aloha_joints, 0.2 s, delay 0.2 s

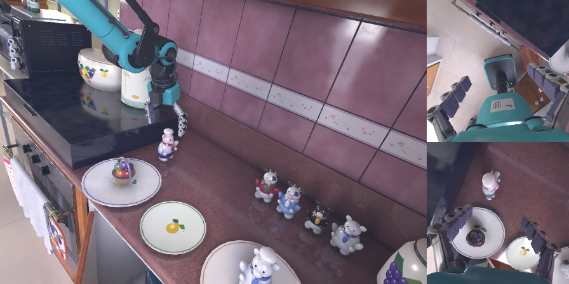R joints 41 27 127 3 74 -10, 485 -554 183, 23 -14 -96, -51 -86 0, 103. L joints -26 19 108 0 90 26, 503 -56 291, 0 0 -100, 0 -100 0, 116. Torso joints 206. Camera -249 -570 560, 86 -17 -48, -9 -98 20
[-0.460, 0.327, 1.882, -0.001, 1.570, 0.460, 1.00, 0.711, 0.466, 2.220, 0.049, 1.299, -0.180, 0.89, 0.206]

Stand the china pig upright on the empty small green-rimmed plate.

[-0.461, 0.325, 1.882, -0.001, 1.570, 0.461, 1.00, 0.608, 0.577, 2.219, -0.018, 1.289, 0.073, 0.89, 0.206]
